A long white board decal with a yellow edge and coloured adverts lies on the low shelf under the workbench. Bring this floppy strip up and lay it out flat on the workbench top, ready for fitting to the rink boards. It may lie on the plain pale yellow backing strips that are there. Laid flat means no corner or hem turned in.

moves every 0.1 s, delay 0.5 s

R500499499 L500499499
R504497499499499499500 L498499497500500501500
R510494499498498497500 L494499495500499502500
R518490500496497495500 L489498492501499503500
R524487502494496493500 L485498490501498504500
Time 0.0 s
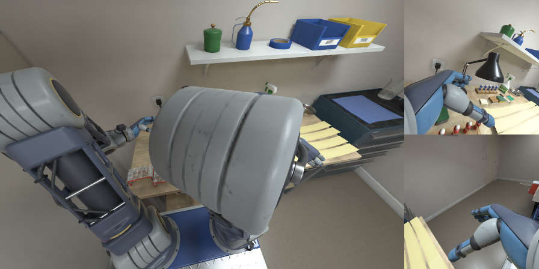C548 R593598319563562547552511415080t513490603i518589604m503590605r489590602e505525266 L450608359594528517517503402081t513510603i518411604m503411605r489410602e436532288 E490548

R530484503492495491500 L480499487501498505500
R536480504490494489500 L475499484501498506500
R539479505489493488500 L473499483501497507500
R540479506489492487500 L473498482501497507500
R539480506490492487500 L473498481501497507500
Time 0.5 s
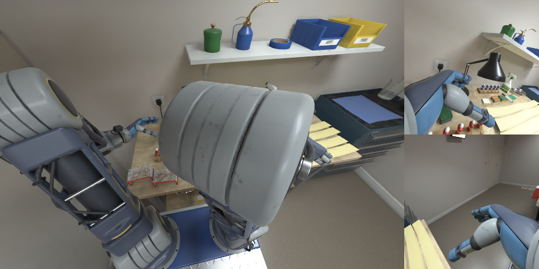C548 R600595320565560546556502417080t513490603i518589604m503590605r489590602e508524268 L445608356593532519519504402081t513510603i518411604m503411605r489410602e436531286 E490548

R537482506490492487500 L473499481501497508500
R535484507490492487500 L473500482501497508500
R534485507489492487500 L474499481501497508500
R533487507489492487500 L474499481501497508500
R532489507490492487500 L474499480501497508500
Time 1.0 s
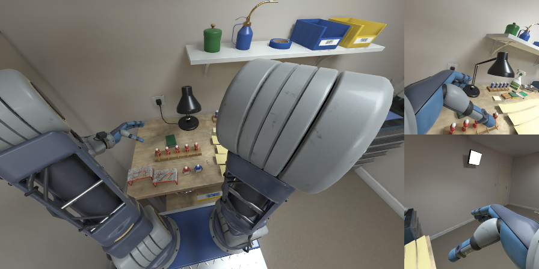C548 R621584323572554543564473428080t513490603i518589604m503590605r489590602e522523273 L431608348587543525523508403081t513510603i518411604m503411605r489410602e434530281 E490548

R530491508490491488500 L474500480501497507500
R528493508489491488500 L474500480501496508500
R526496508489491488500 L475500479501496508500
R524499507490490489500e531507498 L475500479501497508500
R521502508490489490500 L476501479501497509500
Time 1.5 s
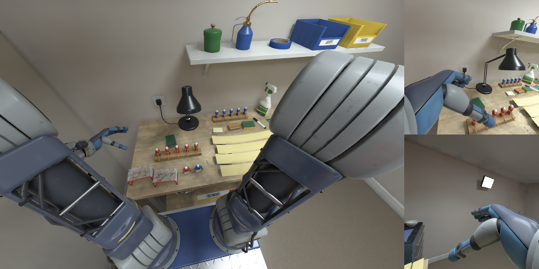C548 R639576328577545544564445446080t513490603i518589604m503590605r489590602e538523276 L416609338578555530527514405081t513510603i518411604m503411605r489410602e433529276 E490548

R520504508489489490500 L476501478501496509500
R518508508489489490500 L477501477501496509500
R516511507489488490500 L477501477501496509500
R513514508489488492500 L477501477501496509500
R510517507489488493500 L478501476501496510500
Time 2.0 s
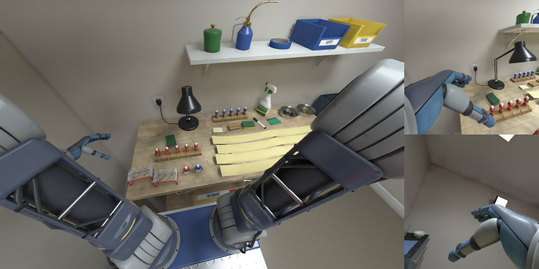C548 R653575333577539550558424470080t513490603i518589604m503590605r489590602e554527276 L402610328567565536531520407081t513510603i518411604m503411605r489410602e431529273 E490548

R508520506489487493500 L479503475502497510500
R507523505489486493500 L480505475502498511500
R504525504490486494500 L481508476502498511500
R502528503490486495500 L482511476502498510500
R499530502489486496500 L483513477502498510500
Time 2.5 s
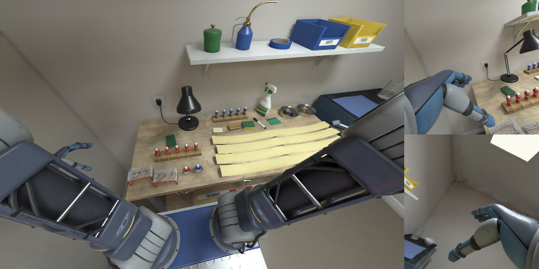C548 R660582338572538558547412500080t513490603i518589604m503590605r489590602e568532275 L389611316552575542534527410081t513510603i518411604m503411605r489410602e429529270 E490548

R497532500489486497500 L484515477502498510500
R495534499490485498500e520516491 L485517477502498509500
R493536497490485498500 L486520478502499509500
R491537494490485499500 L487521479502499509500
R489538493490484500500 L488521479502498508500
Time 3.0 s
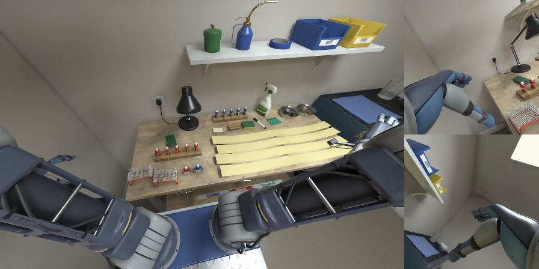C548 R662597341560544567534410528080t513490603i518589604m503590605r489590602e580540273 L378616304535581547531537413081t513510603i518411604m503411605r489410602e422531268 E490548

R487539491490484501500 L488522479502498508500
R486539489490484501500 L489523480502499508500
R484539486490485501500 L490523480501499508500
R482539485491485502500 L491524480501498508500
R480539482491484503500 L492524480502498508500
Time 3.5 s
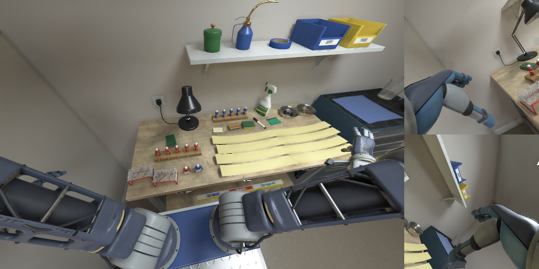C548 R656619339540557572518418555080t513490603i518589604m503590605r489590602e590548270 L370628292518584551526546415081t513510603i518411604m503411605r489410602e411537265 E490548

R479538480491484504500 L492525481502499508500
R478536478491484504500 L492525481501499508500
R477536477491484505500e511516496 L493525481501499508500
R478532477492486505500e510515496 L495523482502499507500
R481527479493488504500e508512498 L496520485501499506500
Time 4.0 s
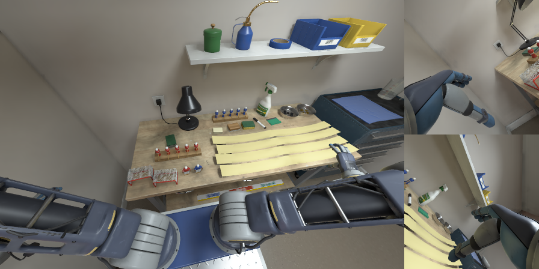C548 R647639333520569569504429570080t513490603i518589604m503590605r489590602e598557268 L364640283505584554522552417081t513510603i518411604m503411605r489410602e399547261 E490548

R485520482495491503500 L497515489501499504500
R489514486496493503500 L498511491501499503500
R494508491497496502500 L499507494
hold
R499500499
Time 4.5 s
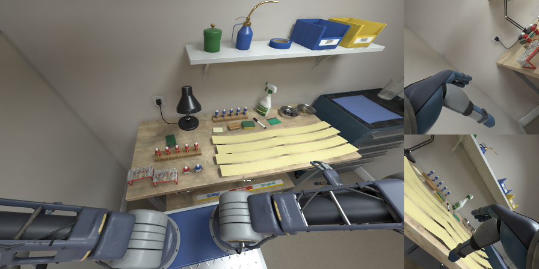C548 R634657321496580560489440579080t513490603i518589604m503590605r489590602e603565266 L361653274493582556516556419081t513510603i518411604m503411605r489410602e389558254 E490548

hold
hold
hold
hold
R501499499 L500499499
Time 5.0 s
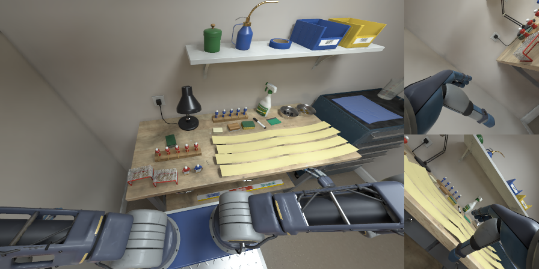C548 R631661317490582556485443581080t513490603i518589604m503590605r489590602e605567266 L360656271490582557515558420081t513510603i518411604m503411605r489410602e386561252 E490548

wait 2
R500499499
R500500499 L500501499
R500503499e500504499 L500503499e500503499
R500506499e500507499 L500506499e501506499
R500509500e500510500 L500509499e501509499
R500512500e500513500 L500512499e501513500
R500516499e500517500 L500516500e500516500
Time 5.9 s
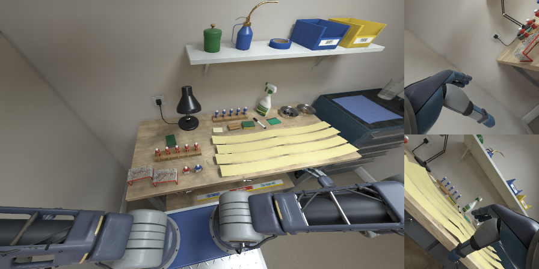C548 R631661317490582556486443581080t513490603i518589604m503590605r489590602e605567266 L360656271490582557515557420081t513510603i518411604m503411605r489410602e386561252 E490548

R500519499e500520500 L500519500e500519500
R500521499e501522500 L500522499e499522500
R500524500e502524500 L500524499e498524500
R500524499e502524500 L500524499e498523500
R500523499e501523500 L500522499e499522500
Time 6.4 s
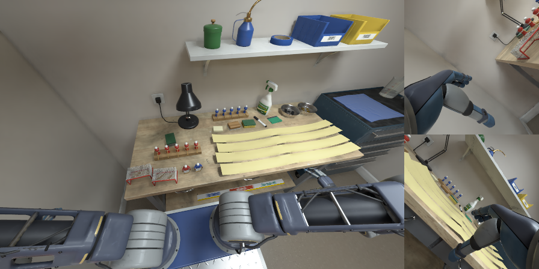C549 R632663314490582556486443581080t513490603i518589604m503590605r489590602e605569264 L360658270490582557515557419081t513510603i518411604m503411605r489410602e387563250 E490548

R500522499e501522500 L500522499e500521500
R500521500e500522500 L500521500e500521500
R500520500e500521500 L500520500e501520500
R500520499e500521500 L500520499e501520500
R500520499e500521500 L500521499e500521500
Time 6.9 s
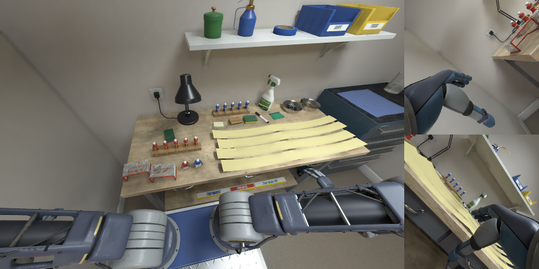C548 R636666314490582556486443581080t513490603i518589604m503590605r489590602e610572264 L365661271491582557514557419081t513510603i518411604m503411605r489410602e390566251 E490548

R500519499e500521500 L500520499e500520501
R500520500e500521500 L500520500e500520501
R500520499e500521500 L500519499e501520500
R500521499e500522500 L500521499e500521500
R500520499e500522501 L500521499e500521500
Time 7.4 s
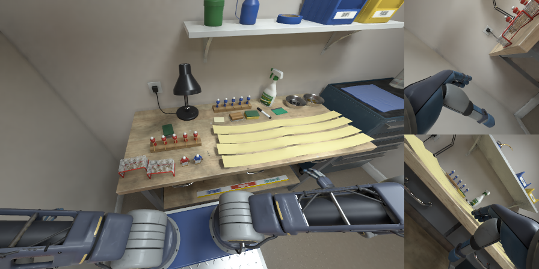C548 R635660320489582556485443581080t513490603i518589604m503590605r489590602e610565269 L364655272490582557516557420081t513510603i518411604m503411605r489410602e390559253 E490548

R500522500e501523501 L500522500e500522500
R501521500e500522500 L500520500e501521500
R500522500e500523500 L500521499e500521500
R500521499e500522500 L501521499e500521500
R500520499e500521500 L500521499e500521500
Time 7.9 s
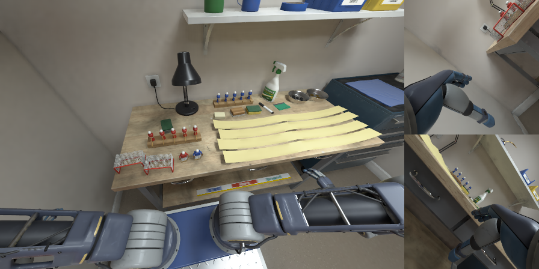C548 R630664318490582556486443581080t513490603i518589604m503590605r489590602e604569267 L359659273490582557514557419081t513510603i518411604m503411605r489410602e384563253 E490548

R500520499e500521500 L500521500e500521500
R500521499e500522500 L500521500e500521500
R500522500e501523500 L500521499e500522500
R500520500e500522500 L500520499e500521500
R500521499e500522500 L500521500e500521500
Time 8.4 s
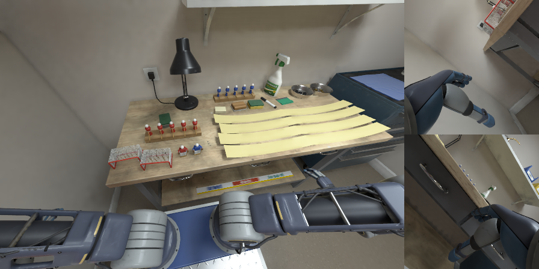C548 R630666317490582556486443581080t513490603i518589604m503590605r489590602e604570267 L358661273491582557514557419081t513510603i518411604m503411605r489410602e384564253 E490548

R500520499e500521500 L500520500e501520501
R500520500e500521500 L500521499e500521500
R500520500e500521500 L500521499e500521500
R500521499e501522500 L500521499e500521500
R500521499e501522500 L500520500e500520500
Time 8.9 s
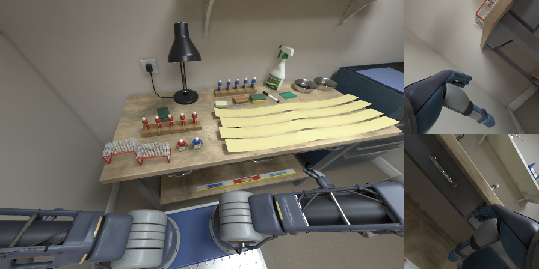C548 R629666315490582556486443581080t513490603i518589604m503590605r489590602e603570265 L358661271490582557514558419081t513510603i518411604m503411605r489410602e383564251 E490548

R500520500e500521500 L500520500e500520500
R500520500e500521500 L500521499e500521500
R500520499e500522500 L500521499e500521500
R500520499e500521500 L500520499e501520501
R500520500e500522500 L500520500e501520501
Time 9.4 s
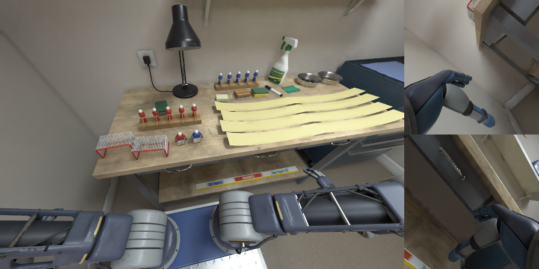C548 R635664319490582556486443581080t513490603i518589604m503590605r489590602e609569269 L363659275490582557514557419081t513510603i518411604m503411605r489410602e389563255 E490548

R500521500e500522500 L501520500e500521500
R500521499e501522500 L501521500e500521500
R500520499e500521500 L500520499e500520500
R500517500e499519500 L500518499e502519500
R500514500e498516500 L500514499e504515501
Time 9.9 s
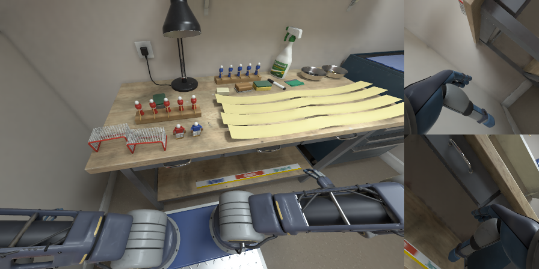C548 R627664315490582556486443581080t513490603i518589604m503590605r489590602e601570264 L356659269490582557515557419081t513510603i518411604m503411605r489410602e381564250 E490548

R500511499e498513500 L500510500e502512501
R500507499e500508500 L500507500e501508501
R500504500 L500504500
hold
hold
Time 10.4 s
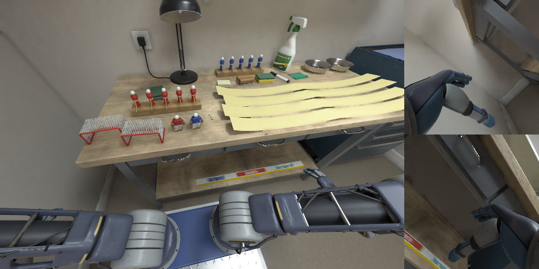C548 R632663319491582556486443581080t513490603i518589604m503590605r489590602e606569268 L361658276491582557514557419081t513510603i518411604m503411605r489410602e387562256 E490548

L500501499
hold
hold
R500501499 L500501500
R500504499e500506500 L500504500e501505500
R501510499e500511500 L500510500e501510500
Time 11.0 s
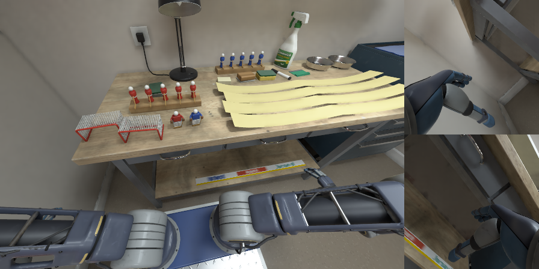C549 R633660314491582556487443581080t513490603i518589604m503590605r489590602e606566264 L361655272491582557514557419081t513510603i518411604m503411605r489410602e388560252 E490548

R500516500e500517500 L500516499e501516500
R500520500e501521500 L500520499e500521500
R500525500e502525500 L500525499e498525500
R500526499e502526500 L500526500e497525500
R500524499e502524500 L500525500e498524499
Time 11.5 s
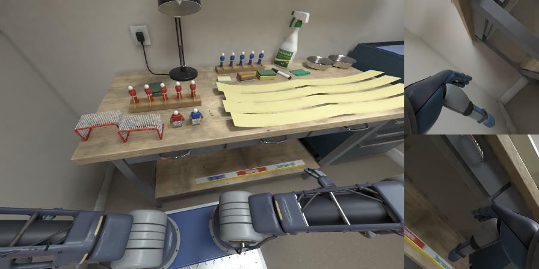C548 R631662320490582556485443581080t513490603i518589604m503590605r489590602e605567270 L360656274490582557515557420081t513510603i518411604m503411605r489410602e387560255 E490548

R500520500e500521500 L500520500e500520500
R500520500e500521500 L500519499e501520500
R500521500e500522500 L500520499e501521500
R500521499e500522500 L500522500e500522500
R500521499e500522500 L500521500e500521500
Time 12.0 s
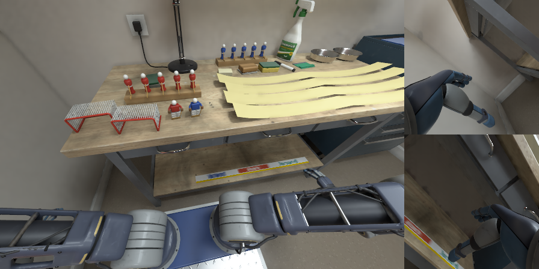C548 R632664319490582556485443581080t513490603i518589604m503590605r489590602e607570268 L361659272490582557515558420081t513510603i518411604m503411605r489410602e387563252 E490548

R500521500e500522500 L500521500e500521500
R500521500e500522500 L500521499e500521500
R500521500e501522500 L500522499e500522500
R500520499e500521500 L500521500e500521500
R500520500e500521500 L500520500e501520501
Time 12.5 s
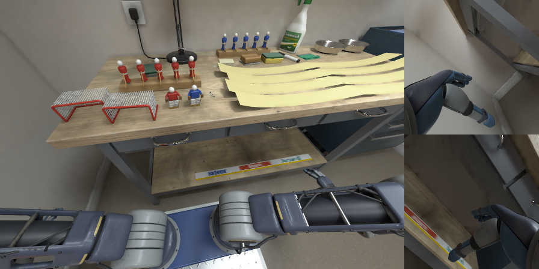C548 R632667321490582556485443581080t513490603i518589604m503590605r489590602e607573271 L361662275490582557515558420081t513510603i518411604m503411605r489410602e387567256 E490548

R500521500e500522500 L500521500e500521501
R500521500e501522500 L500521499e500521500
R500519499e500520500 L500519500e501519500
R500515499e498517500 L500515500e503516501
R500510500e498512500 L500510500e504511501
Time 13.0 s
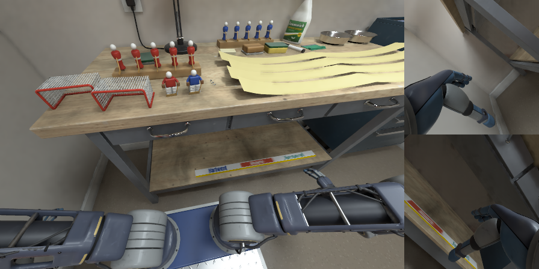C548 R632665319490582556485443581080t513490603i518589604m503590605r489590602e606570268 L361660272490582557515557420081t513510603i518411604m503411605r489410602e387564253 E490548

Le502505501
hold
hold
hold
hold
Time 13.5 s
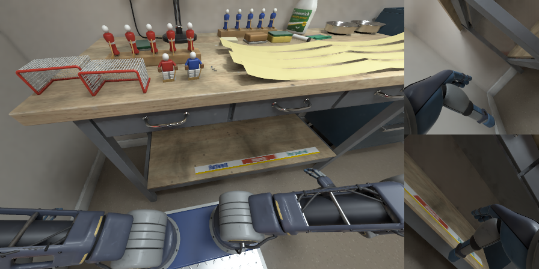C548 R628660316490582556486443581080t513490603i518589604m503590605r489590602e601566265 L356655272490582557514557419081t513510603i518411604m503411605r489410602e382559252 E490548

hold
Rt515507502i501506498m500503500
Rt540532497i502517491m500514497r499506498
Rt550558483i503524485m500523493r498518492
Rt533575466i504526480m500529487r497522488
Rt501569462m500522487r497523484
Rt484545474
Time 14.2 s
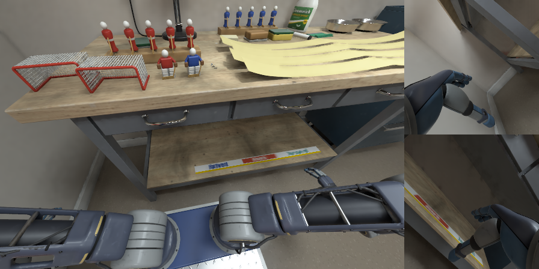C547 R627660318490582556486443581080t515491604i518590604m503590605r489590602e600566268 L356655274490582557514557419081t513510603i518411604m503411605r489410602e382560254 E490548

Rt485520489i500502497m500508492r499505496
Rt491504500i497492507m500499501r500498501
Rt494491507i492467522m500468516r500481512
Rt490479510i492441522m500426507r503439510
Rt481467507i496435511m502420476r505421481
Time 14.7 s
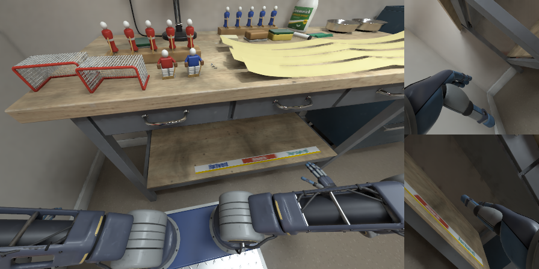C547 R627660318490582556486443581030t559579566i522619584m503623591r486618586e600566268 L356655274490582557514557419081t513510603i518411604m503411605r489410602e382560254 E490548

Rt473462496i499455502m502445460r505439459
Rt480473494m502480469r503474460
Rt487484497r501496481
Rt495495498i500498499m500499495r500500494
Rt497497498i500499500m500500496
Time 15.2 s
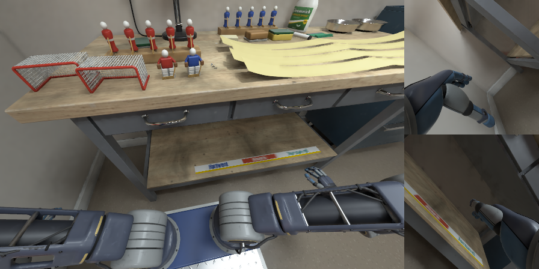C547 R627660318490582556486443581000t540566574i513565608m503556597r489559596e600566268 L356655274490582557514557419081t513510603i518411604m503411605r489410602e382560254 E490548

R499502502t498498498i501496499
R496506509501499499500i500497499
R490511520502498497500
R484517530502497495500i500499500e506511508
R478521539502496494500e508515509
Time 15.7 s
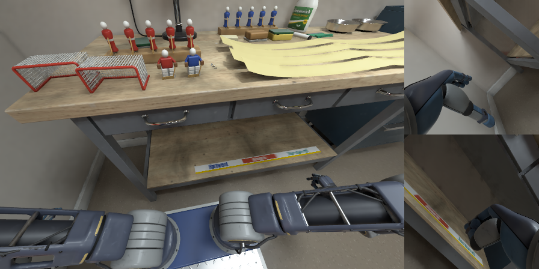C547 R627660318490582556486443581000t519539568i514544605m505537564r491534556e600566268 L356655274490582557514557419081t513510603i518411604m503411605r489410602e382560254 E490548

R471524547503495493500e509518514
R463524554503495493500e509520520
R455523558503496493500e508521524
R448521561502496492500e506521528
R441519560500496493500e504521531
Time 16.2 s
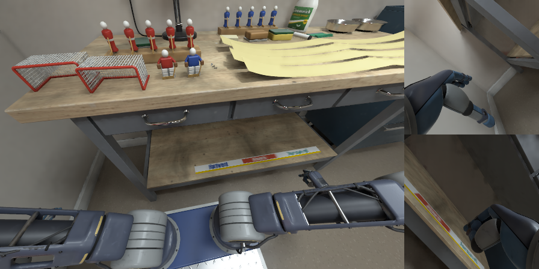C547 R619669334493581559477442578000t518537567i514540605m505537562r491534556e603571271 L356655274490582557514557419081t513510603i518411604m503411605r489410602e382560254 E490548

R434516555498496494500e500520536
R428514547496494495500e497518538
R422513537494492496500e495518538
R416512526492490497500e493517538
R411510515490487498500e490517538
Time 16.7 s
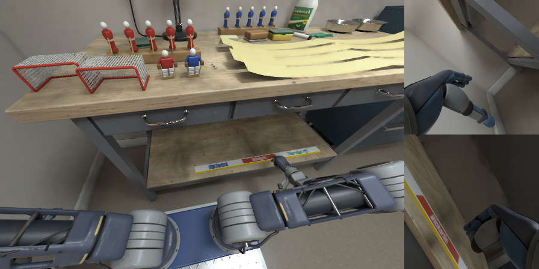C547 R596680363498579561465443574000t518537567i514540605m505537562r491534556e607583285 L356655274490582557514557419081t513510603i518411604m503411605r489410602e382560254 E490548

R408506504490483499500e488518536
R408502492490480500500e487515534
R411498483491479501500e486515532
R416494476491478502500e485517529
R424490470493478503500e486515525
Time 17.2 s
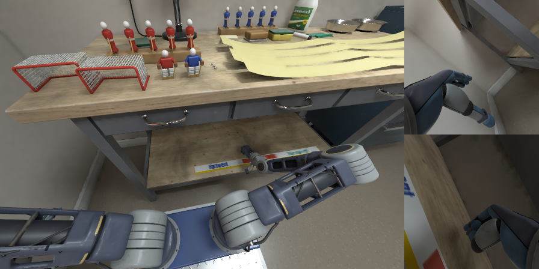C547 R552688380495587550449455573000t518537567i514540605m505537562r491534556e604592306 L356655274490582557514557419081t513510603i518411604m503411605r489410602e382560254 E490548

R433487467494479504500e485512523
R443486468495481504500e488511519
R454486471496483504500e490510515
R465487474498486504500e492509511
R475490480499489503500e495506508
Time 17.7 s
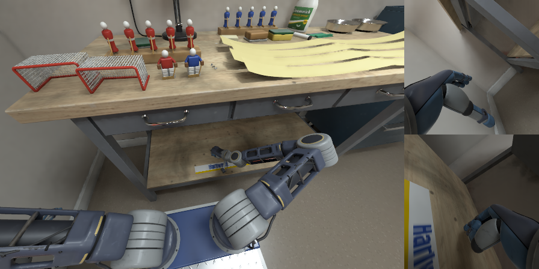C547 R502686368475593527423464552000t518537567i514540605m505537562r491534556e596600323 L356655274490582557514557419081t513510603i518411604m503411605r489410602e382560254 E490548

R485493487499493502500
R493496494499497502500
hold
hold
hold
